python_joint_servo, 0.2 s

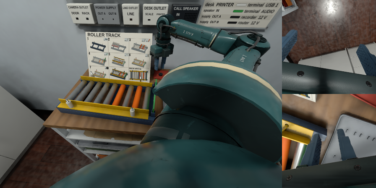R joints 83 105 -76 103 -87 97 28, 288 -561 143, 1 0 -100, -49 -87 0, 31. L joints -25 131 30 98 127 -84 25, 433 341 257, 0 0 -100, 0 100 0, 110. Torso joints 325. Base. Head -56 45. Camera 75 -67 455, 40 -58 -71, -83 -56 0
right.servo_j([1.457, 1.832, -1.323, 1.802, -1.513, 1.692, 0.483])
right.gripper.move(0.031)
left.servo_j([-0.435, 2.295, 0.520, 1.704, 2.209, -1.461, 0.440])
left.gripper.move(0.110)
torso.move(0.325)
base.move(0.000, 0.000, 0.000)
head.move(-0.971, 0.786)

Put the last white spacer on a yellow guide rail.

right.servo_j([1.442, 1.954, -1.355, 1.737, -1.503, 1.657, 0.202])
left.servo_j([-0.435, 2.295, 0.520, 1.705, 2.209, -1.460, 0.441])
head.move(-0.968, 0.786)
